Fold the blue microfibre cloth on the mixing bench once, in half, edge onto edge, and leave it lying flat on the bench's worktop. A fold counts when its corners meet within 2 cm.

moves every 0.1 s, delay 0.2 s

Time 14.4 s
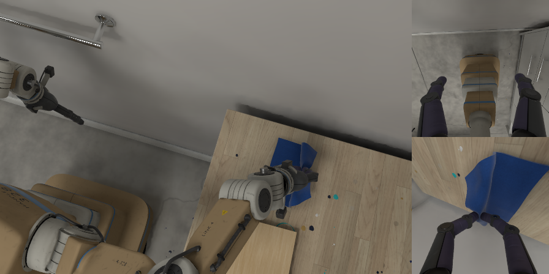C573 R560732299546582534412538529001t500489645i500507645e491654231 L393751338504600503595497470126t500575646i500426647e342674339

R497497499
hold
R498497498
hold
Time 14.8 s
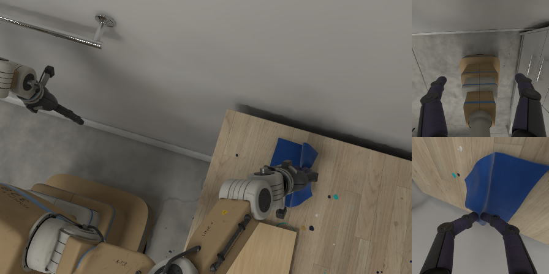C573 R560731299546582534412538529001t500489645i500507645e491654231 L393751338504600503595497470126t500575646i500426647e342674339

hold
hold
hold
hold
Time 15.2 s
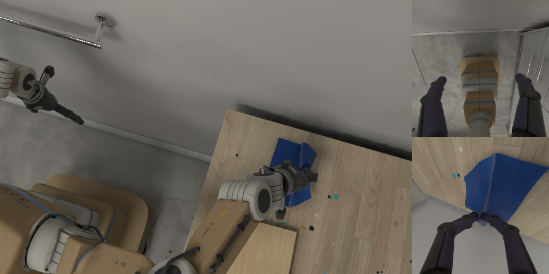C573 R560731299546582534412538529001t500489645i500507645e490654231 L393751338504600503595497470126t500575646i500426647e342674339

hold
hold
hold
hold
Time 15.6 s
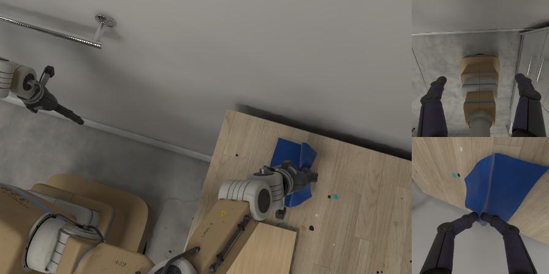C573 R560731299546582534412538529001t500489645i500507645e490654231 L393751338504600503595497470126t500575646i500426647e342674339

hold
hold
hold
hold
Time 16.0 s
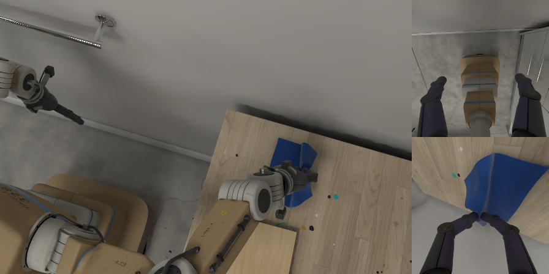C573 R560731299546582534412538529001t500489645i500507645e490654231 L393751338504600503595497470126t500575646i500426647e342674339

hold
hold
hold
hold
hold
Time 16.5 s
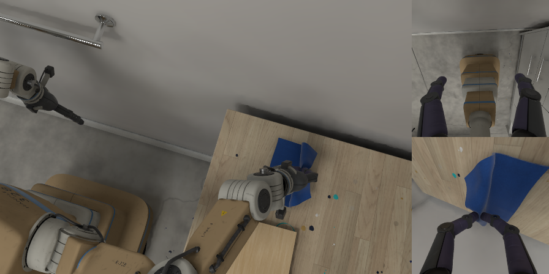C573 R560731299546582534412538529001t500489645i500507645e490654231 L393751338504600503595497470126t500575646i500426647e342674339

hold
R496498500498500495500
R494498501497500490500
R492499502496500488500
R492501501496500487500e501499508
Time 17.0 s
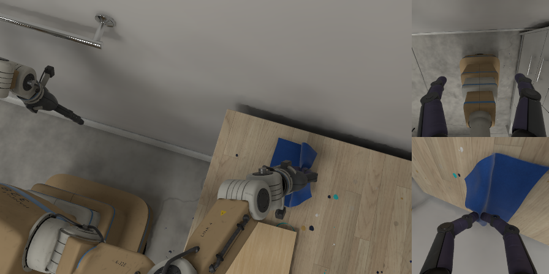C573 R560731299549581533413540529001t500489645i500507645e490654231 L393751338504600503595497470126t500575646i500426647e342674339

R492501501496500487500e504503507
R492501501496500487500
R492502501495500487500
R493502502495500487500e507504519
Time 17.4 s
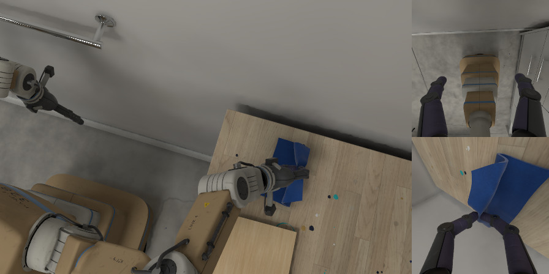C573 R558732300563572528422558526001t500489645i500507644e489653233 L393751338504600503595497470126t500575646i500426647e342674339

R493502502496501486500e510509519
R493503501496501486500
R493504501496500487500t500511495i500487494e507508530
R493503501496500487500t500510496i500489495e509512531
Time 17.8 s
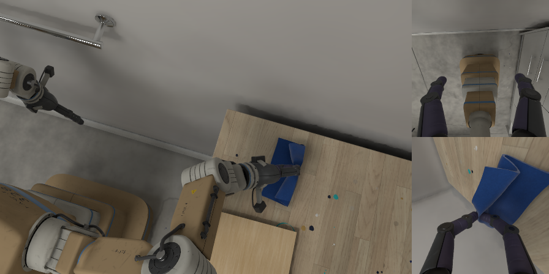C573 R556733300576560523436573522001t500489645i500507644e491654240 L393751338504600503595497470126t500575646i500426647e342674339

R493504500496500487500e508514536
R494503501496500489500t500512494i500486493
R495502501497500490500t500515493i500483491
R495501501498500492500t500513494i500485493
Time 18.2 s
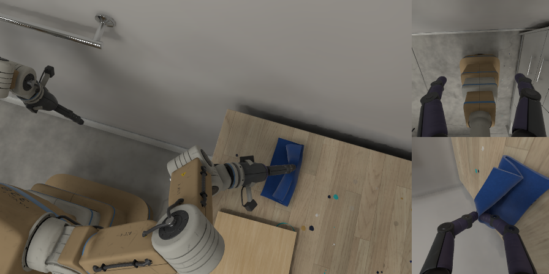C573 R554735301587546520451586517001t500489646i500506644e494657253 L393751338504600503595497470126t500575646i500426647e342674339

Rt500510496i500489496
R498499499
hold
Rt500511495
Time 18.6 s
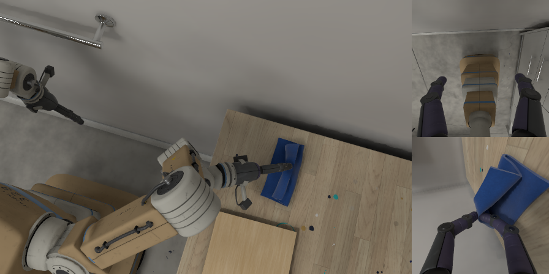C573 R553736301591537519460591514001t500489646i500506644e492660268 L393751338504600503595497470126t500575646i500426647e342674339

hold
hold
R496500500500500499500
R494502500499500498500
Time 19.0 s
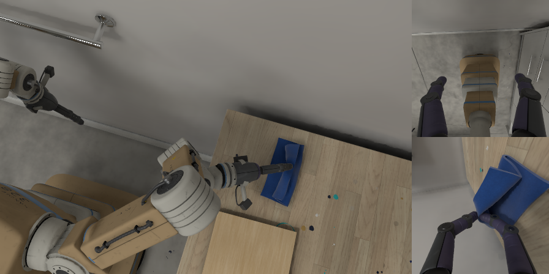C573 R553736301591537519460591514001t500489646i500506645e492660268 L393751338504600503595497470126t500575646i500426647e342674339

R493504501499500497500
R493504502
R494504501
R494504500500500499500
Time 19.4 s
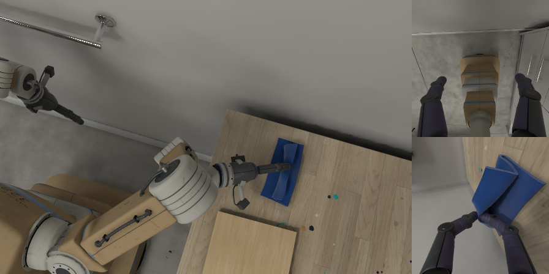C573 R551737302592535519463592513001t500489646i500506645e491662275 L393751338504600503595497470126t500575646i500426647e342674339

R494505500
R494505501
hold
hold
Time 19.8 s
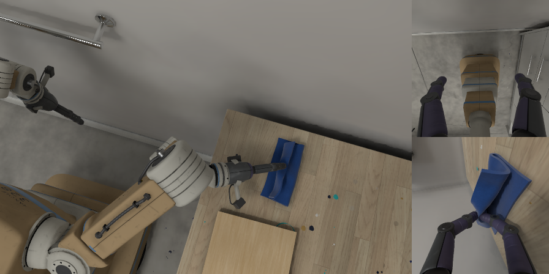C573 R549740302592534519464592513001t500489646i500506644e489665281 L393751338504600503595497470126t500575646i500426647e342674339

hold
hold
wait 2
R498497500
R497496500t500506497i500495498
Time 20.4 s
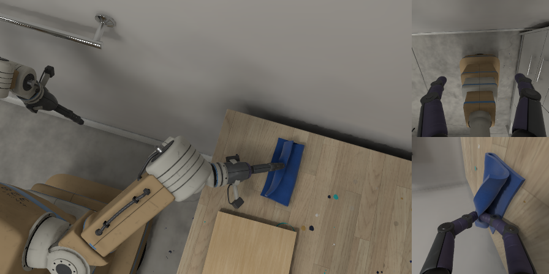C573 R549740303592534519464592513001t500489646i500506644e489666283 L393751338504600503595497470126t500575646i500426647e342674339

R495495499501500502500t500495499i500508501
R493495500501500504500t500495500i500510502
R490494501501500504500t500485500i500520502
R487494502501500504500t500488501i500515502
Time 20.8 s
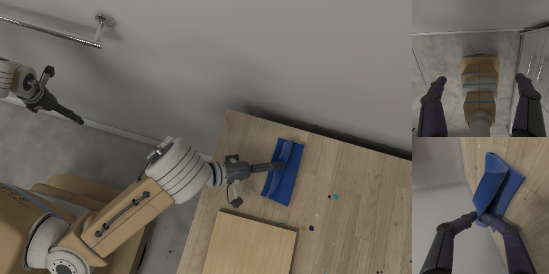C573 R548739303592535519462591514006t500487645i500509645e488665281 L393751338504600503595497470126t500575646i500426647e342674339

R484494504502500506500t500492500i500510500
R483494504503500508500i500503500
R482493504503500510500
R483492504504501511500
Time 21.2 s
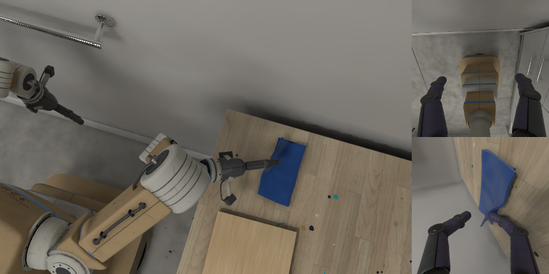C573 R542738305588542520454588516034t500474646i500525647e488660277 L393751338504600503595497470126t500575646i500426647e342674339

R485488504504500512500
R488485503504500512500
R491482502504500513500
R494483501504500512500
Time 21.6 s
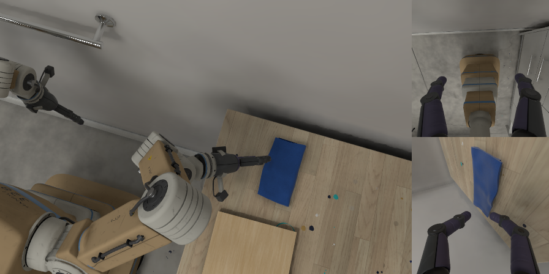C573 R536735307580555522441578520035t500474646i500525647e488653264 L393751338504600503595497470126t500575646i500426647e342674339

R497489501503500508500
R498495500
hold
hold
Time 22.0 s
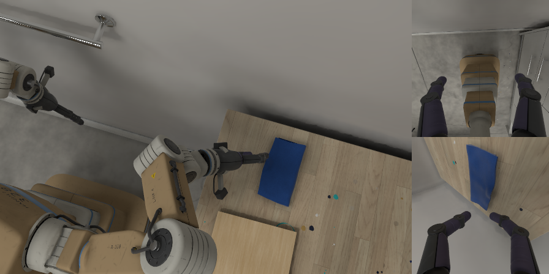C573 R533730308571565525430567524035t500474646i500525647e490652247 L393751338504600503595497470126t500575646i500426647e342674339

R497494500500500501500t500494500i500506500
R494489500501499504500
R492485500502500505500t500485500i500515500
R492482500502500506500t500495500i500505500
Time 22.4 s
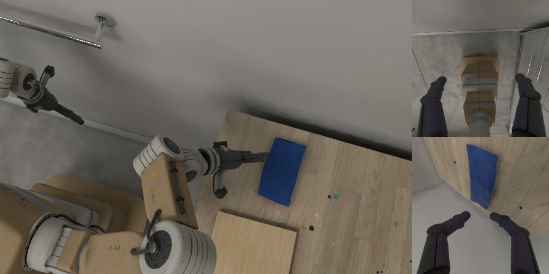C573 R533729308570567525429566524040t500471646i500528647e490652246 L393751338504600503595497470126t500575646i500426647e342674339

R492480501502500507500t500487500i500514500
R491480502503500508500t500496500i500506500
R490479502503500507500t500485500i500516500
R490479501502500507500t500496500i500505500
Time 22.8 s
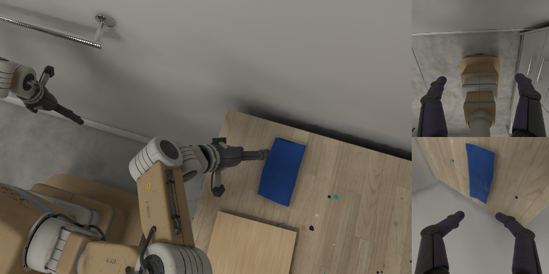C573 R529722309563572528423558526064t500459646i500539647e489651239 L393751338504600503595497470126t500575646i500426647e342674339

R491481501502500507500t500486500i500515500
R491482501502500507500t500493500i500506499
R492484500502500506500t500484500i500516499
R493487500501500504500t500481500i500519500
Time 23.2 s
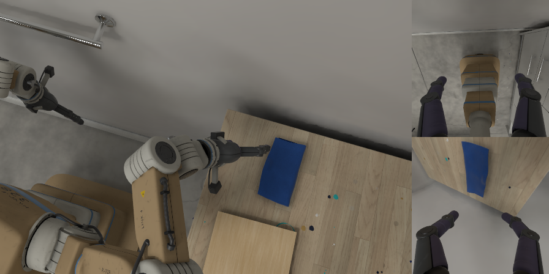C573 R525714310555578531417548528088t500447646i500552647e487649234 L393751338504600503595497470126t500575646i500426647e342674339

R496492499501500502500t500486501i500517500
R498496499i500510499
Rt500495499i500503500
Rt500497499
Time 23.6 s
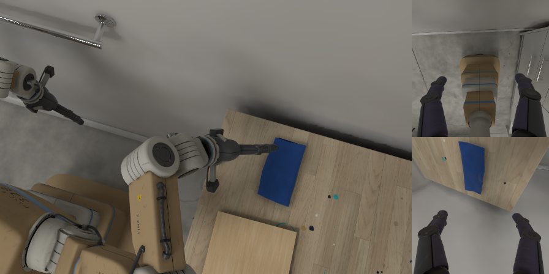C573 R523710310551580532414543528126t500428647i500572647e485649232 L393751338504600503595497470126t500575646i500426647e342674339

Rt500499499
hold
hold
hold
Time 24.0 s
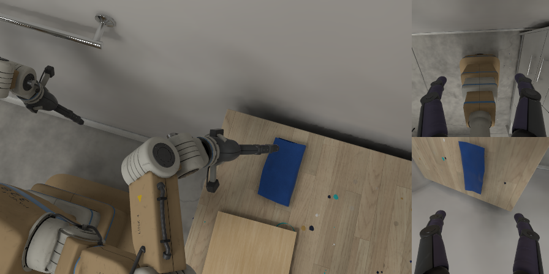C573 R523710310551580532414543528126t500426646i500574647e485649231 L393751338504600503595497470126t500575646i500426647e342674339

hold
hold
hold
hold
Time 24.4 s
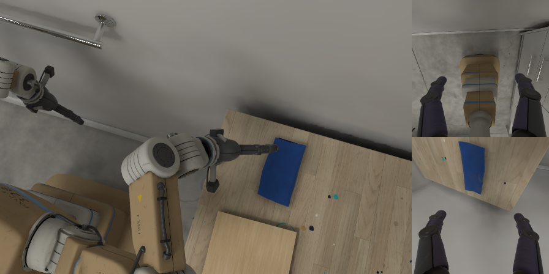C573 R523710310551580532414543528126t500426646i500574647e485649231 L393751338504600503595497470126t500575646i500426647e342674339

hold
hold
hold
hold
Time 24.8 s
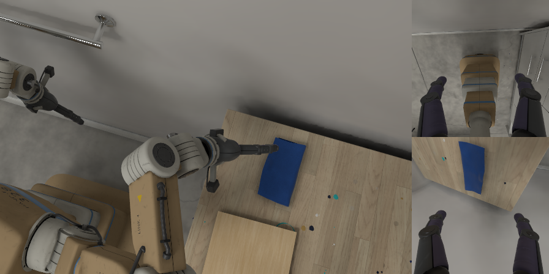C573 R523710310551580532414543528126t500426646i500574647e485649231 L393751338504600503595497470126t500575646i500426647e342674339

done
